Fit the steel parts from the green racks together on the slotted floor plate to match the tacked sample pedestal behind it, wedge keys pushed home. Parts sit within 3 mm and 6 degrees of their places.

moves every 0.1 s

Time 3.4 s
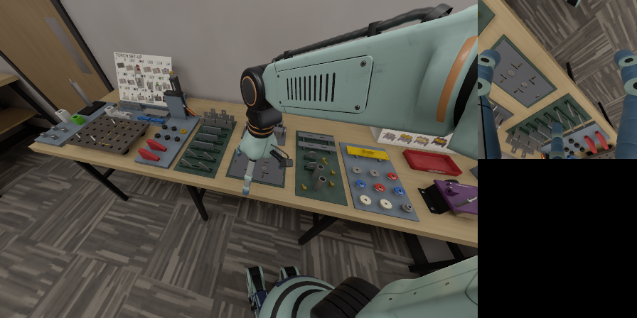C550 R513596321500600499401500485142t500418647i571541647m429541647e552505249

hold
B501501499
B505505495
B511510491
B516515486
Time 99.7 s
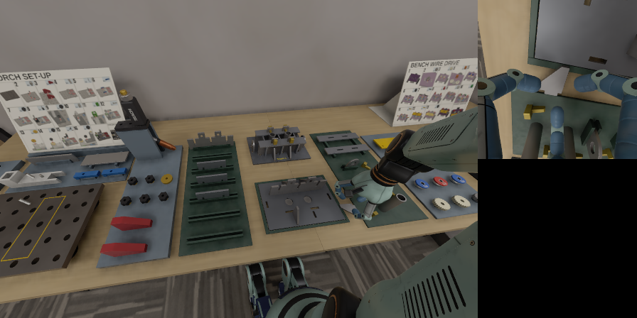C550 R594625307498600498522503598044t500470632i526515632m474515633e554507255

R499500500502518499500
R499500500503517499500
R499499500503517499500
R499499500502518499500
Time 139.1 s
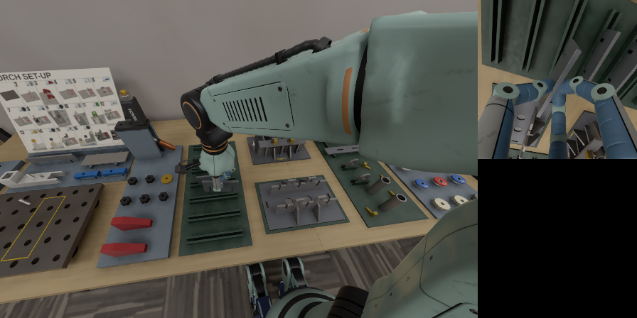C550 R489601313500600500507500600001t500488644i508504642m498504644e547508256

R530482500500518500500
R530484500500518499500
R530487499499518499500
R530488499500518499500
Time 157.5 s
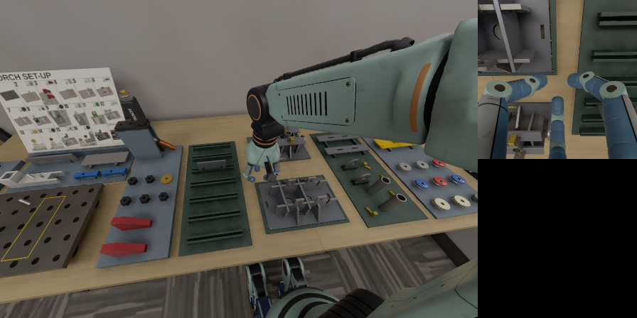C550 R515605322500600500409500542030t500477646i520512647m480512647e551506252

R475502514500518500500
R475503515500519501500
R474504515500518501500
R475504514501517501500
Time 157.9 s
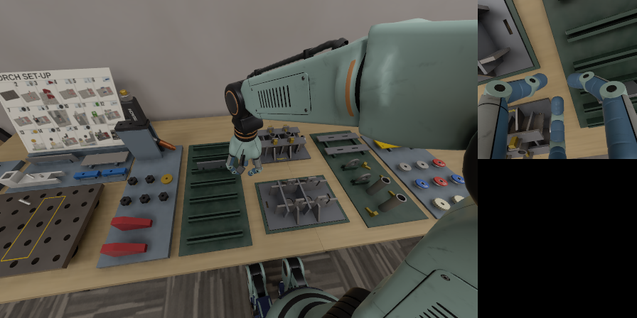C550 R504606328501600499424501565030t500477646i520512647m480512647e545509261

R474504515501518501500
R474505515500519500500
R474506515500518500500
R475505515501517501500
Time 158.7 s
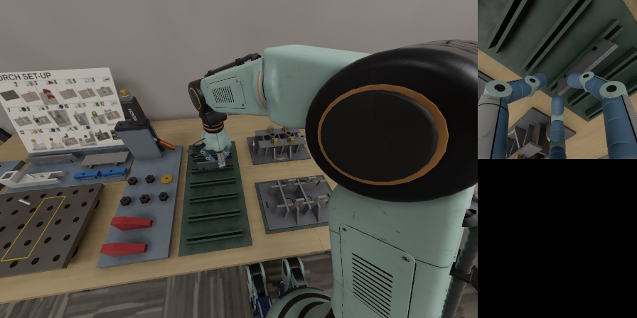C550 R481611341501600499469501595030t500477646i520512647m480512647e531519277

R480506512501514501500
R484504509501511501500
R490503505500507500500
R496501502
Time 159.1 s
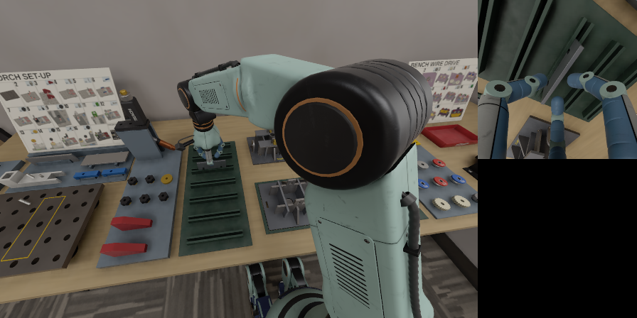C550 R474613345501600499486501599030t500477646i520512647m480512647e526523282

hold
hold
hold
R500507500
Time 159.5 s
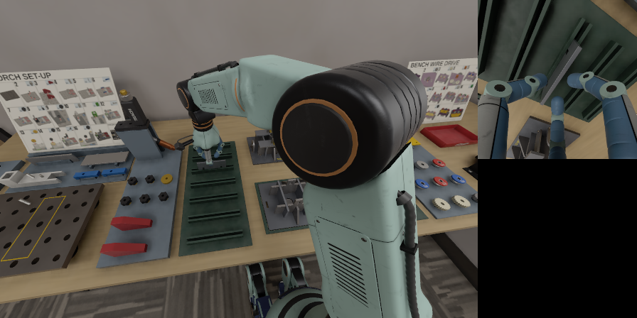C550 R474613345500600499486501599030t500477646i520512647m480512647e526523282

R500513501t500504500i497498500m503498500
R500515501t500507498i491494496m509494496
R500512501t500503500i497498500m503498500
R501507500t500507497i489494495m510494495
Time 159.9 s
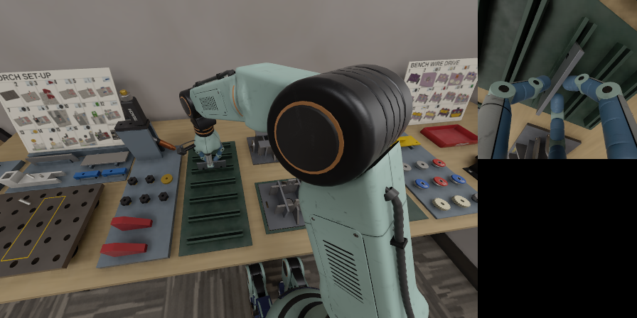C550 R474618346501600499486501599019t500482646i515508645m485508645e525525283

Rt500498501i502501501m498501501
Rt500499501m497501501
Rt500501502i500500503m499500503
Ri499499502
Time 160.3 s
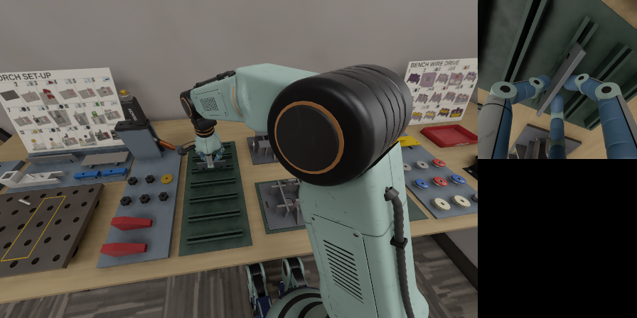C550 R474619345500600499486501599018t500483646i514508647m485508647e525525283

Rt500504500i497498500
Rt500505500i495497500m505498500
Rt500505500i495497500m505497500
Rt500503500m505497500
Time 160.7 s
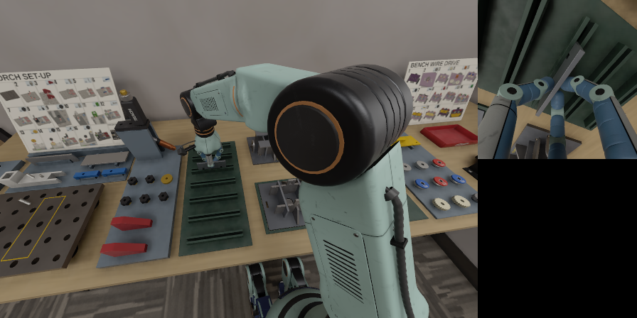C550 R474619345500600499486501599009t500487647i510506648m489507648e525525283

Rt500499499i500500499m506496499
Rt500499499m506496499
Rt500507497i492495495m508495495
Rt500519491i478487486m520488485
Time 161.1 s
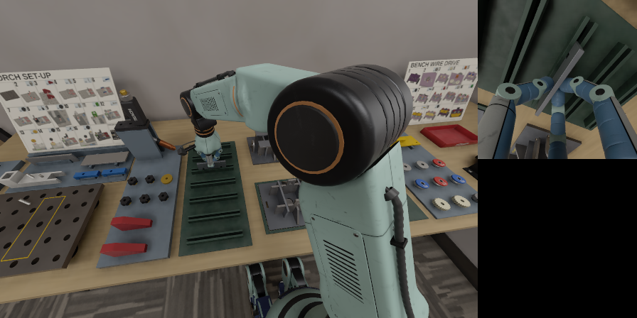C550 R474619346500600499486501599004t500487647i508505646m494505647e525525283

Rt500528483i469481474m529482472
Rt500529480i468480470m531480469
hold
Rt500528481i469481471
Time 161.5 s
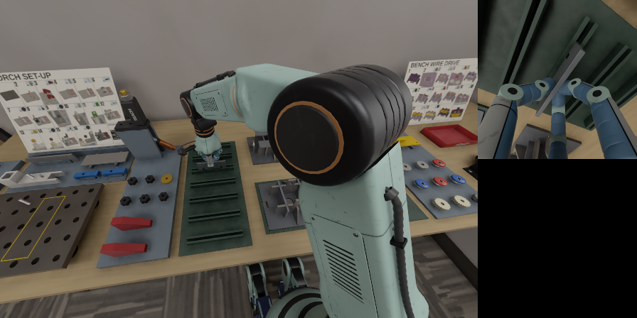C550 R474619346500600499486501599001t500489646i505505645m495505646e525525283

R500498499
R500488500
R501476501500501500500
R509467498500505500500
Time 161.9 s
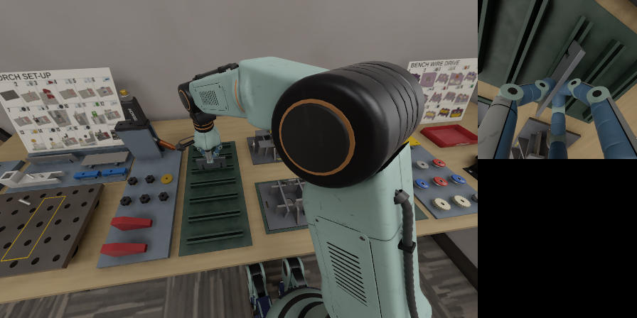C550 R475612346500600500487500599000t500489646i505505645m495505646e526523282

R519463494500509500500
R530465491500513500500
R536472488500516500500
R539477487500518500500
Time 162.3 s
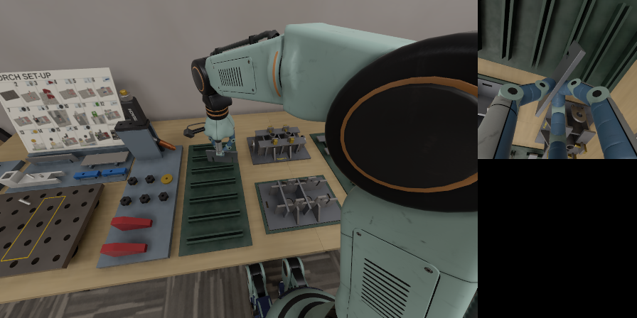C550 R488599341500600500509500600000t500489646i505505645m495505646e535516274

R539481487500518500500
R539484488500518500500
R539486488500518499500
R538487487499518499500
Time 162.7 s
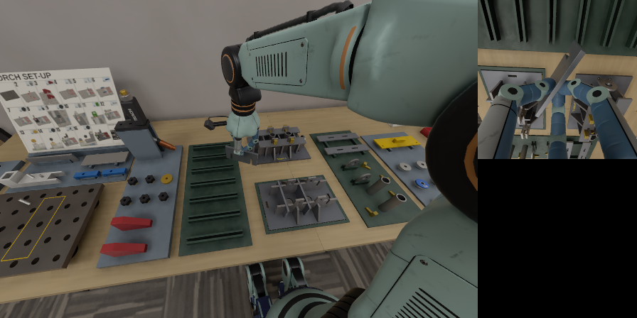C550 R505592336500600500535500594000t500489646i505505645m495505646e545510263

R538488487499518500500
R539490487500518500500
R539492488500518499500
R538493488500518499500
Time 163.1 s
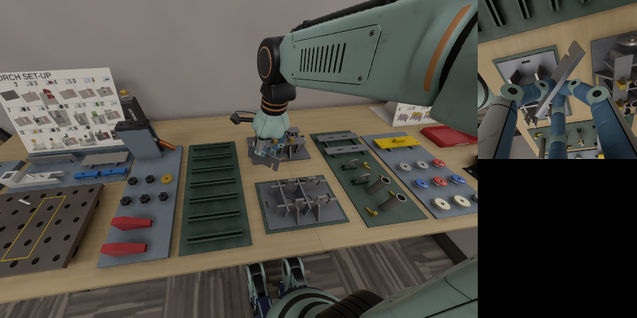C550 R522588331500600500560500580000t500489646i505505645m495505646e551507252

R538494488500518499500
R538495488500517499500
R538496487500518499500
R539498487500518500500
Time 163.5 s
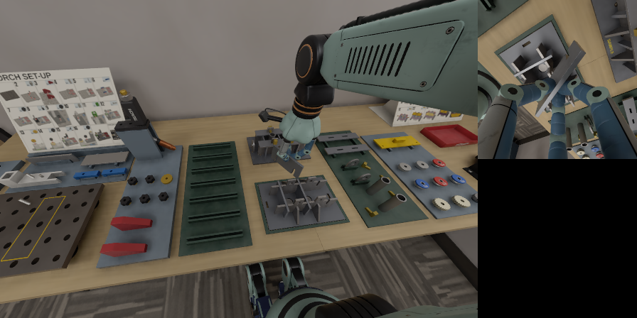C550 R539587325500600500579500561000t500489646i505505645m495505646e553505243

R539499487500518500500
R538501488499517499500
R539503488499518499500
R539507488500518499500
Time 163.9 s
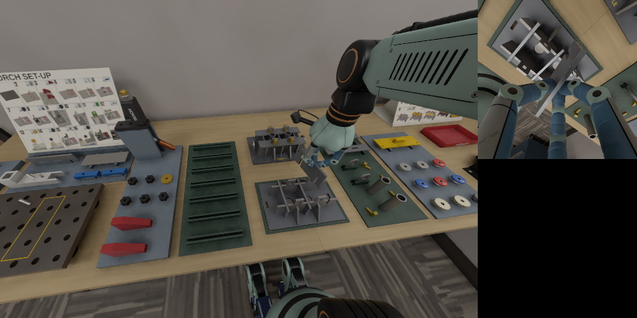C550 R556588320499600500593501537000t500489646i505505645m495505646e551505236

R539511488500518499500
R535519488500516499500
R531525490500514499500
R520525494500509499500
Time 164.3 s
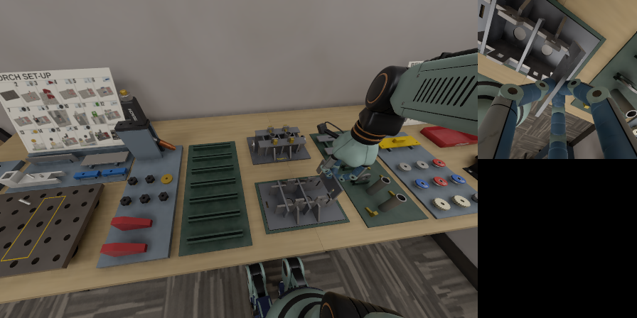C550 R571597315499600500599501515000t500489646i505505645m495505646e547505237

R509522498
R502512500
hold
hold
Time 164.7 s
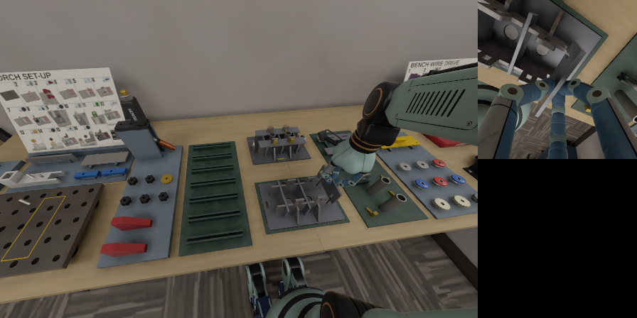C550 R572602315500600500599500514000t500489646i505505645m495505646e548505239

R499502499
R499505499500499500500
R499505499
R500504500500499500500
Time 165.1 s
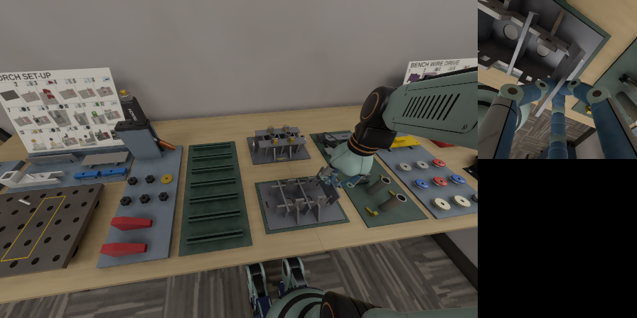C550 R571604315500600500599500515000t500489646i505505645m495505646e548505239

R500504500
R500506500
R500509500
R500511500
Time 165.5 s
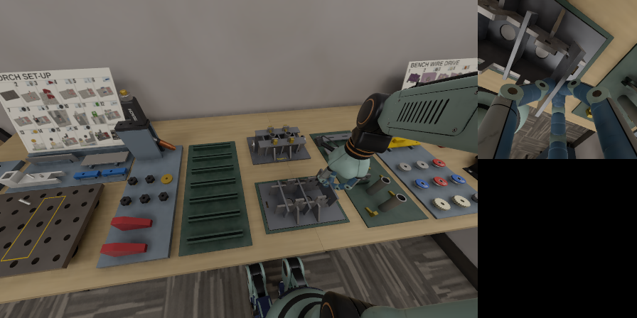C550 R571607315500600500599500515000t500489646i505505645m495505646e548505241

R500510500
R500508500
R500507500
R500507500
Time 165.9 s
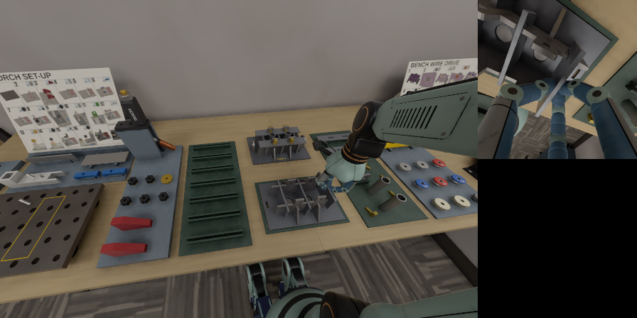C550 R572612315500600500599500515000t500489646i505505645m495505646e549505243

R500509500
R499511499
R499512500
R499511500i470480471
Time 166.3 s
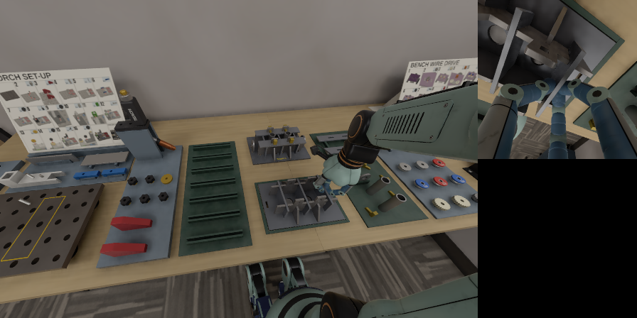C550 R571617315500600500599500515000t500490646i505505645m495505646e550505245

R499508500
R499505499
R499502500
R499500500
hold
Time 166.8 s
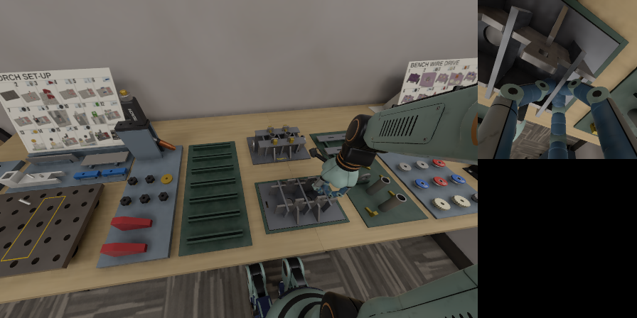C550 R571619315500600500599500515001t500489646i505506645m495506646e550506247

hold
R499501500t500515492i483489488m517489487
Rt500500501i499500500m501500500
Rt500498500i502501500m498501500
Rt500496500i503501500m497501500
Rt500494499i506501500m494502499
Rt500494500i507501501m493502500
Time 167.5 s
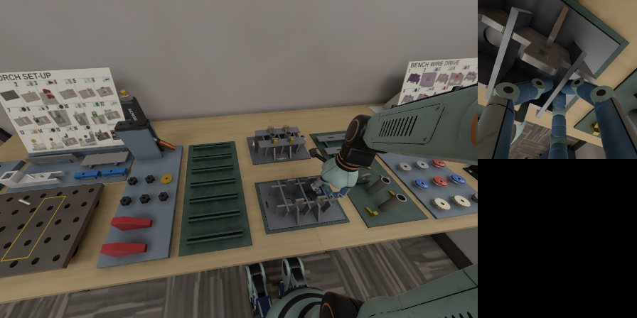C550 R571619315500600500599500515011t500484646i509508645m491508646e550506247

Rt500498500i508501501m492501500
Ri508500501m492501501
Ri508500501m491500501
Ri508500502m490500503
Rt500500501i509500502m490500503
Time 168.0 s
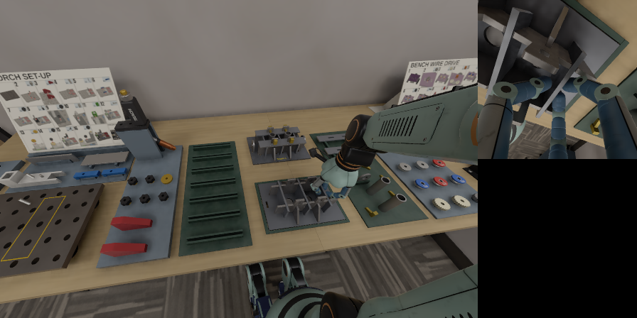C550 R571619315500600500599500515014t500483646i512509645m489508645e550506247

Rm489501503
R500495499i509500502m489500503
R500486499i510500503m488500503
R504477500t500488500i517507501m481507501
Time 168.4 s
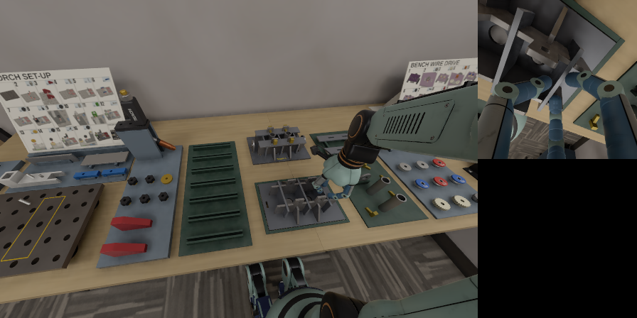C550 R572614315500600500599500515026t500483647i521509647m479508648e550505245

R512472501i512507500m490507500
R524475503i504505499m497505499
R537481505i497502499m503502499
R546488506499501500500m504500499
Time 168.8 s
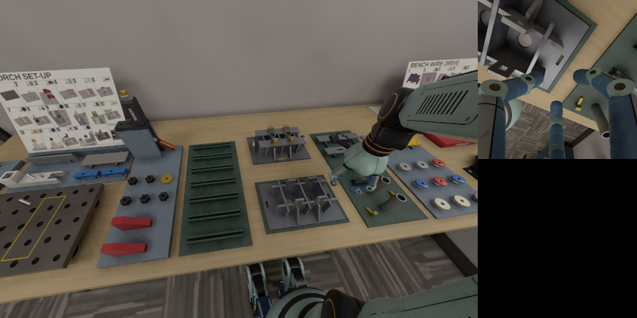C550 R584604316500600500599500515044t500471647i527515647m473515647e548505245

R549493507
R550498507
R550500506m501500500
R549502505500501499500
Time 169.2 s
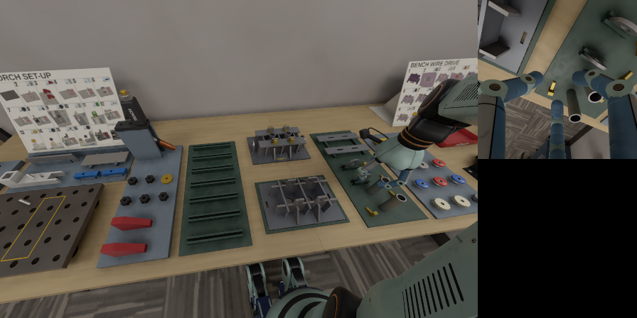C550 R606603319499600500599501514042t500471647i526515647m475515646e554507256

R547503505
R538504505
R529504504
R517503502
